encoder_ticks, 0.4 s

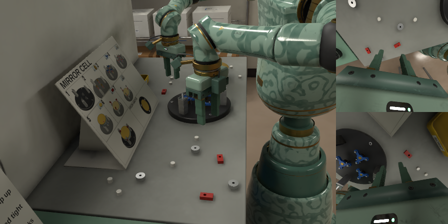R joints 92 32 -97 103 -125 99 1, 451 -118 98, 0 0 -100, 65 -76 0, 35. L joints 106 72 -103 123 123 -103 36, 383 327 156, 0 0 -100, -73 -68 0, 46. Torso joints 369. Base. Camera 492 1087 587, -1 -88 -48, -100 5 -8
3093,2408,949,3221,621,3176,2057,35,3257,2869,876,3449,3452,871,2455,46,369,0,0,2048

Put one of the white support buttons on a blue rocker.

3137,2602,890,3255,663,3119,1687,32,3257,2869,875,3449,3453,871,2456,46,369,0,0,2048
